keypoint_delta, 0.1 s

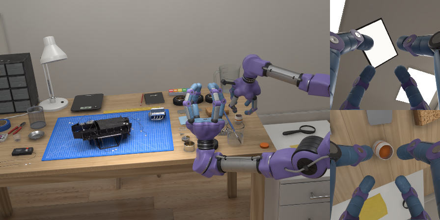R 311 907 1964, -12 92 38, 80 -14 59, 58, tips 0 -39 179, 39 0 179, 0 39 179, -39 0 179. L 102 590 1448, 3 -94 34, -48 28 83, 56, tips 0 38 179, 38 0 179, 0 -37 179, -38 0 179. Camera 1010, -3 42 91, 100 6 0

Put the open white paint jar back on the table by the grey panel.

R507464476505501502497502496t500499500i500500500m500500500r500500500 L500500500t500500500i501500500m500500500r500500500
